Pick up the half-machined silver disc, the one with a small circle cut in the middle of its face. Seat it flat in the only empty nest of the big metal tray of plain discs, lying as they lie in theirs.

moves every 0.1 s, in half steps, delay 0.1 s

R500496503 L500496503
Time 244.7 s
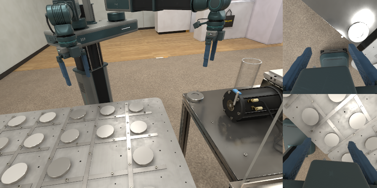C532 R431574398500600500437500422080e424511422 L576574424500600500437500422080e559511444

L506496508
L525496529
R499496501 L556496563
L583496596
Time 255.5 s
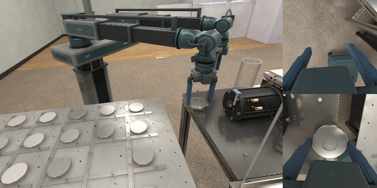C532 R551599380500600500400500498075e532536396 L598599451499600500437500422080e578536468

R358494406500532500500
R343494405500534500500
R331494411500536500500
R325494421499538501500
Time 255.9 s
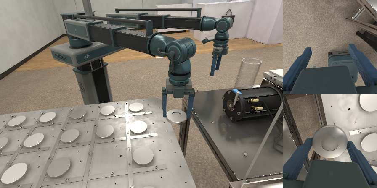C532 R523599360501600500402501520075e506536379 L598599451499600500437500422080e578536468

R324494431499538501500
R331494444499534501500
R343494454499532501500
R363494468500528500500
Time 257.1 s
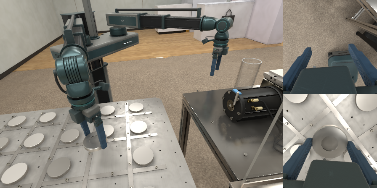C532 R457599337500600500422500563075e449536361 L598599451500600501437500422080e578536468

R503494503
R504494504
hold
hold
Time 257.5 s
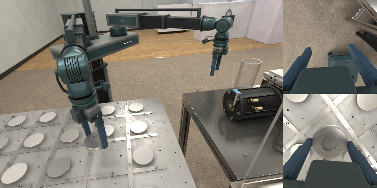C532 R458599338500600500422500563075e449536362 L598599451500600501437500422080e578536468

hold
R500498503 L499500501
R500508503e503514500 L499510501e501514499
R499524501e501530499 L499526501e501530499
R499540501e501540499 L500542503e501540499
R499552501e501546499 L500554503e501546499
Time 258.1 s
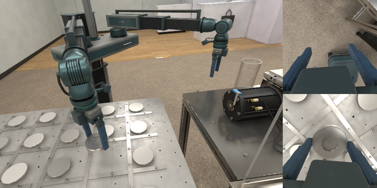C532 R458602338500600500422500563075e450539362 L598602451500600500437500422080e578539468

R500554503e503546500 L500556503e500546500
R500552503e503546500 L499554501e500546500
R500554503e503544500 L499556501e500544500
R499552501e501546499 L499554501e500546500
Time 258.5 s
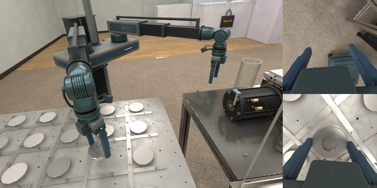C532 R458612338500600500422500563075e450549362 L598612451500600501437500422080e578549468

R499552501e501546499 L500554503e500546500
R499550501e501546499 L500552503e500546500
R500542503e503546500 L500542503e500546500
R500526503e503532500 L499528501e500532500
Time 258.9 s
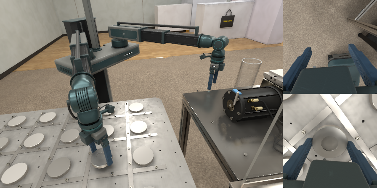C532 R458622338500600500422500563075e450559362 L598622451500600501437500422080e578559468

hold
hold
hold
L500496503
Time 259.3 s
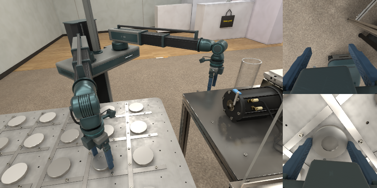C532 R458626338500600500422500563075e450563362 L598626451500600501437500422080e578563468

hold
R497494500
R494494497
R493494496
R494494497
R497496500500500500514
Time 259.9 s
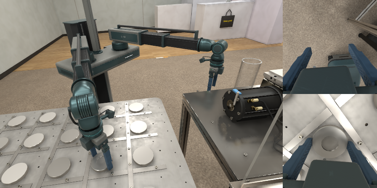C532 R457626337500600500422500563075e449563361 L598626451500600501437500422080e578563468

R499496501
hold
hold
hold
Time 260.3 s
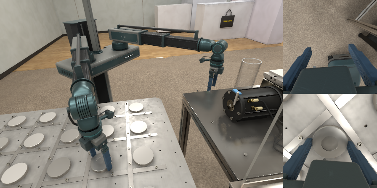C532 R457626337500600500422500563078e449563361 L598626451500600501437500422080e578563468

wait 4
L499496501
R499488501e503492500 L499488501e500492500
R499474501e501478499 L499474501e500478500
R499456501e503464500 L500456503e500464500
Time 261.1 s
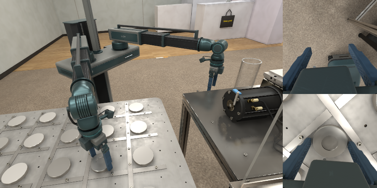C532 R457625337500600500422500563080e449563361 L598625451500600501437500422080e578563468

R500444503e503456500 L500444503e500456500
R500434503e503454500 L500436503e500454500
R500438503e503454500 L499438501e500454500
R499438501e501454499 L499438501e500454500
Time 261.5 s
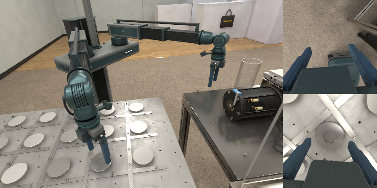C532 R457615337500600500422500563080e449554361 L598616451500600501437500422080e578554468

R499438501e501454499 L499438501e500454500
R499442501e501454499 L499442501e500454500
R499452501e503456500 L500452503e500456500
R499470501
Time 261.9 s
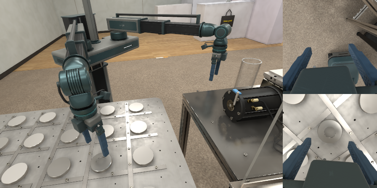C532 R457605337500600500422500563080e449544360 L598606451500600501437500422080e578544468

L500490503
hold
R500496503 L499496501
hold
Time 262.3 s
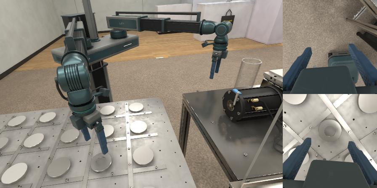C532 R457604336500600500422500563080e449541360 L598604451500600501437500422080e579541468

hold
hold
hold
hold
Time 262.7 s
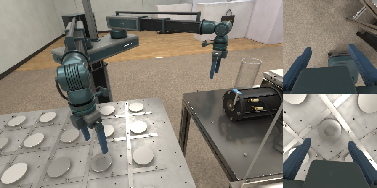C532 R457604337500600500422500563080e449541361 L598604451500600501437500422080e578541468

hold
hold
hold
hold
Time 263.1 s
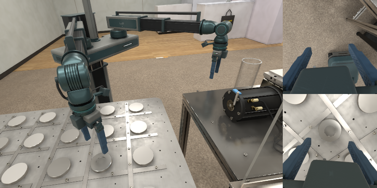C532 R457604337500600500422500563080e449541361 L598604451500600501437500422080e578541468

done
